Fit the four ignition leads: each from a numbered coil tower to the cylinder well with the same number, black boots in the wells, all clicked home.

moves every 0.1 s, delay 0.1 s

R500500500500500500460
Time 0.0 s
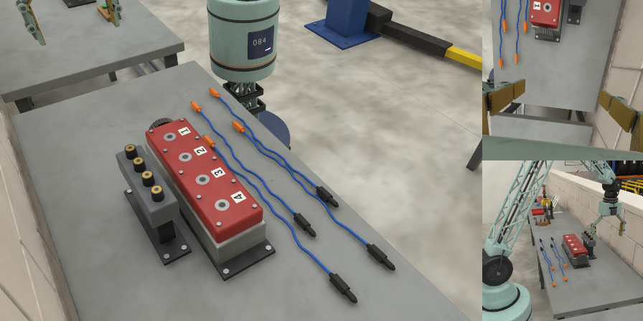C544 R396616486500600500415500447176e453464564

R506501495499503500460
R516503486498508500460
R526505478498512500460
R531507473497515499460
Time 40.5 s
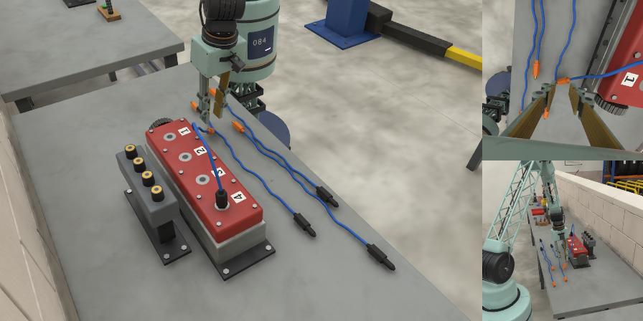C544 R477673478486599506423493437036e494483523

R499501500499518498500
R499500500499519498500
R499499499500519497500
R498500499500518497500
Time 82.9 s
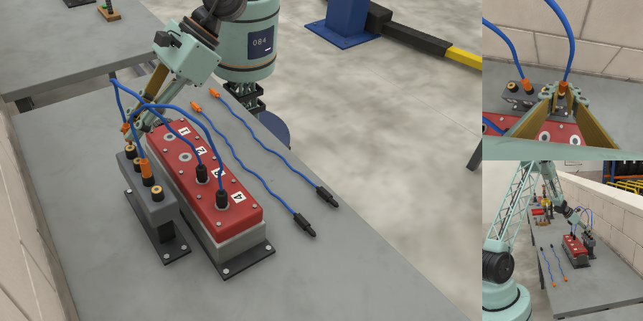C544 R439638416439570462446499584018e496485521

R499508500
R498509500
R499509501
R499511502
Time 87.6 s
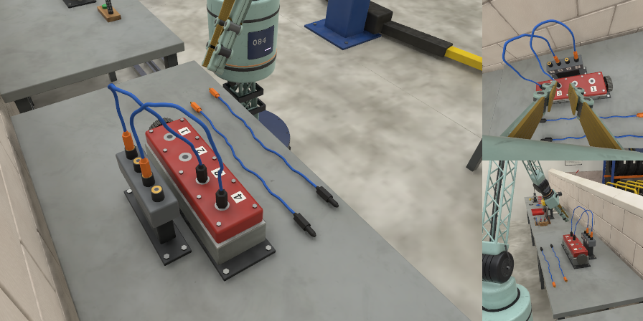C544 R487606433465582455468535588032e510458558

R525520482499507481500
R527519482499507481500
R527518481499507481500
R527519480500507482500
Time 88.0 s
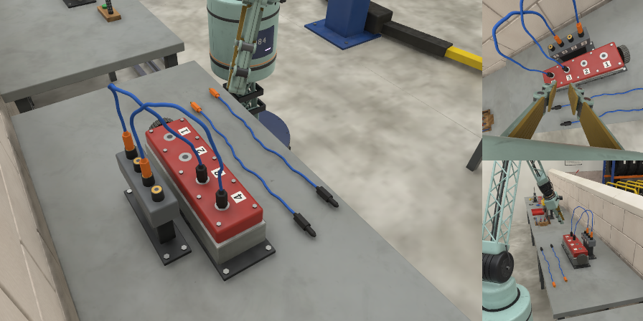C544 R498614425482588457490542590032e509462551

R526519480501507482500
R524519481500507482500
R522519483500508482500
R521519483500508482500
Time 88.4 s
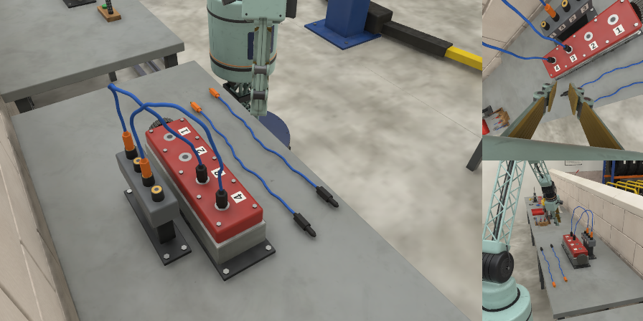C544 R509622417498592460511540591032e508468541

R521521483500508482500
R521521484499508482500
R520524486499508483500
R518525487499509484500
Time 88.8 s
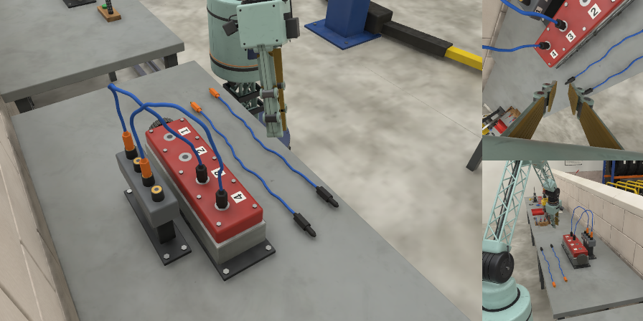C544 R519631411515591460532533589032e505475532

R516527487499510484500
R514529489499510485500
R512530489499510486500
R511531491499511487500
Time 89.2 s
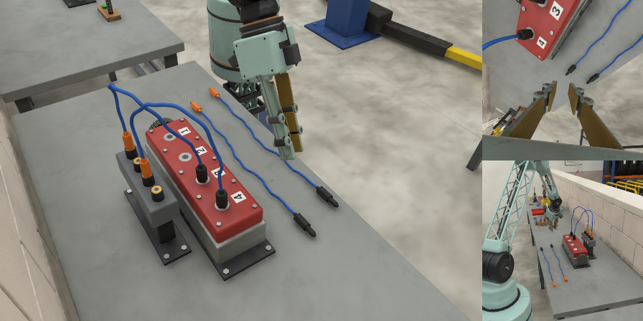C544 R526643406528586457551524582032e503483522

R510532493500512489500
R507533494500513490500
R505535496500513490500
R503535498500513491500
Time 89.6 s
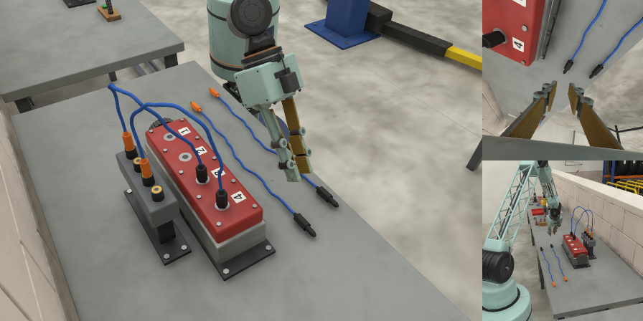C544 R530657403533582453568514572032e503493513

R502535499500514491500
R501534499500513492500
R499531499500510494500
R499523499499507496500
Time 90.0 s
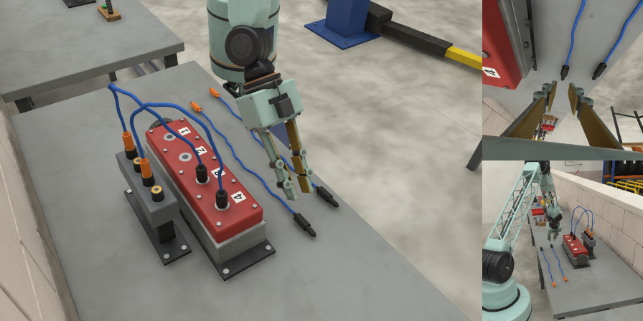C544 R532670402534578448581504558032e504503505

hold
R500503500
hold
hold
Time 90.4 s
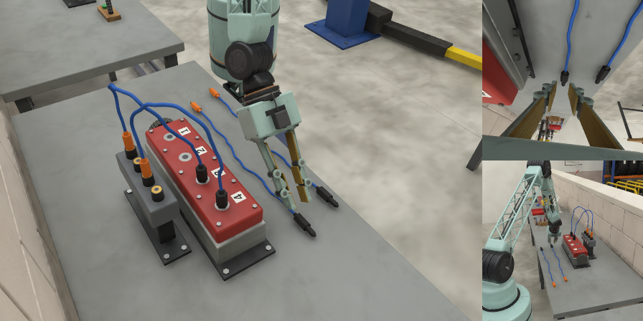C544 R531678402533576444586500552032e504508501

hold
R502507498501499500500
R503516495
R504522492500499500500
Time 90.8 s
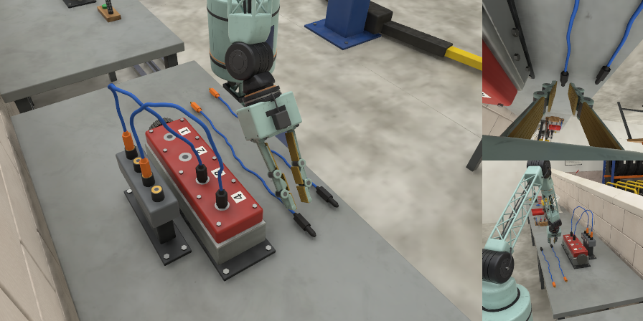C544 R531678402533576444586500552032e504509501

R505521492499499500500
R504517493499499500500
R503512495
R502506498
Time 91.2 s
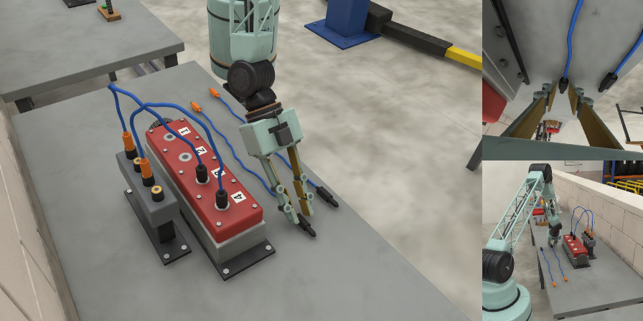C544 R534688398535576446584500554032e505517495

R501502500
hold
hold
R500500500500500500468
